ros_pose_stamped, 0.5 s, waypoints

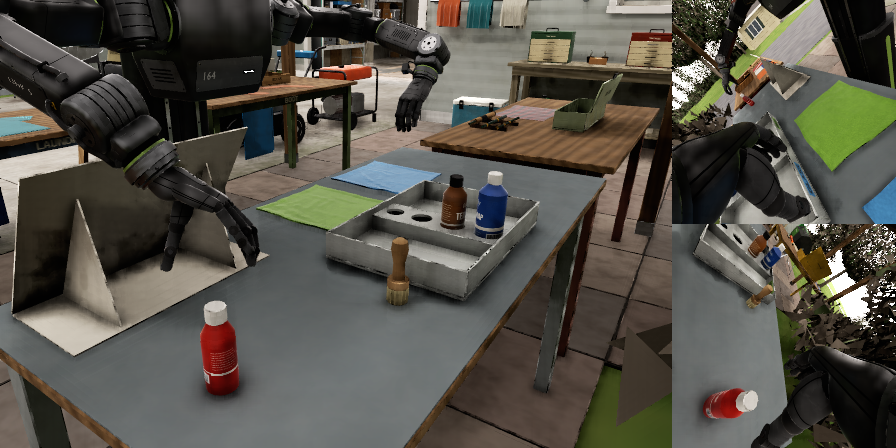R 531 -444 987, 19 -17 -97, 67 74 0, 81, tips 13 -10 103, 18 89 104, 3 89 105, -11 89 102, -24 87 86. L 372 368 1005, 0 0 -100, 1 100 0, 60, tips 13 -3 104, 17 -76 105, 3 -76 105, -11 -76 102, -23 -78 91. Base. Camera 979 -810 1260, -54 76 -37, 82 58 0
right_pose: {position: {x: 0.5314, y: -0.4442, z: 0.9874}, orientation: {x: 0.358, y: 0.925, z: -0.048, w: 0.119}}
right_gripper: {position: 0.0806}
right_thumb: {thumb_x: 0.0126, thumb_y: -0.0101, thumb_z: 0.1034}
right_index: {index_x: 0.0177, index_y: 0.0889, index_z: 0.1043}
right_middle: {middle_x: 0.0033, middle_y: 0.0894, middle_z: 0.1053}
right_ring: {ring_x: -0.0105, ring_y: 0.0886, ring_z: 0.1022}
right_little: {little_x: -0.0237, little_y: 0.0872, little_z: 0.0861}
left_pose: {position: {x: 0.3716, y: 0.3683, z: 1.0053}, orientation: {x: -0.006, y: -1.000, z: 0.001, w: 0.000}}
left_gripper: {position: 0.0602}
left_thumb: {thumb_x: 0.0128, thumb_y: -0.0031, thumb_z: 0.1042}
left_index: {index_x: 0.0174, index_y: -0.0759, index_z: 0.1049}
left_middle: {middle_x: 0.0035, middle_y: -0.0759, middle_z: 0.1047}
left_ring: {ring_x: -0.0106, ring_y: -0.0763, ring_z: 0.1021}
left_little: {little_x: -0.0231, little_y: -0.0779, little_z: 0.0906}
base: {forward: 0.0000, left: 0.0000, turn_left: 0.000}

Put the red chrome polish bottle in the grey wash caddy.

right_pose: {position: {x: 0.5316, y: -0.4456, z: 0.9307}, orientation: {x: 0.358, y: 0.925, z: -0.048, w: 0.120}}
right_gripper: {position: 0.0741}
right_thumb: {thumb_x: 0.0126, thumb_y: -0.0018, thumb_z: 0.1053}
right_index: {index_x: 0.0177, index_y: 0.0822, index_z: 0.1062}
right_middle: {middle_x: 0.0033, middle_y: 0.0851, middle_z: 0.1057}
right_ring: {ring_x: -0.0105, ring_y: 0.0838, ring_z: 0.1022}
right_little: {little_x: -0.0236, little_y: 0.0841, little_z: 0.0878}
left_pose: {position: {x: 0.3717, y: 0.3686, z: 1.0053}, orientation: {x: -0.006, y: -1.000, z: 0.001, w: 0.000}}
left_thumb: {thumb_x: 0.0130, thumb_y: -0.0030, thumb_z: 0.1042}
left_index: {index_x: 0.0173, index_y: -0.0760, index_z: 0.1049}
left_middle: {middle_x: 0.0035, middle_y: -0.0760, middle_z: 0.1047}
left_ring: {ring_x: -0.0107, ring_y: -0.0767, ring_z: 0.1022}
left_little: {little_x: -0.0230, little_y: -0.0778, little_z: 0.0906}
base: {forward: 0.0002, left: -0.0001, turn_left: 0.000}
